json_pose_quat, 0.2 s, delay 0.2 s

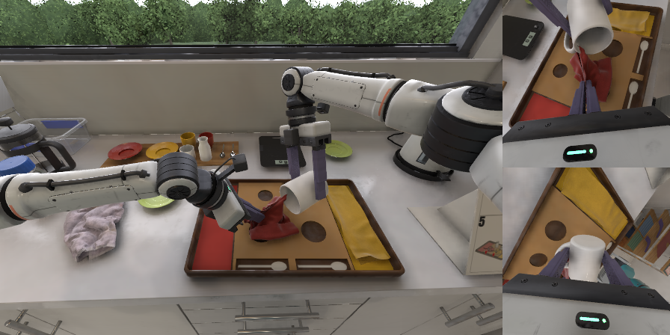R 504 -167 103, -43 -12 -89, -80 -39 44, 77. L 472 -38 47, 28 -54 -80, -91 -42 -4, 4. Base. Head -3 39. Camera 156 -5 463, 78 -4 -63, -5 -100 0
{"right": {"position": [0.504, -0.167, 0.103], "rotation": [0.173, 0.820, -0.523, -0.154], "gripper": 0.077}, "left": {"position": [0.472, -0.038, 0.047], "rotation": [0.157, 0.795, -0.517, 0.277], "gripper": 0.004}, "base": [0.000, 0.000, 0.000], "head": [-0.053, 0.680]}

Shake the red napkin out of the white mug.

{"right": {"position": [0.513, -0.186, 0.116], "rotation": [0.179, 0.807, -0.548, -0.130], "gripper": 0.068}, "left": {"position": [0.462, -0.022, 0.027], "rotation": [0.135, 0.810, -0.519, 0.236], "gripper": 0.000}}
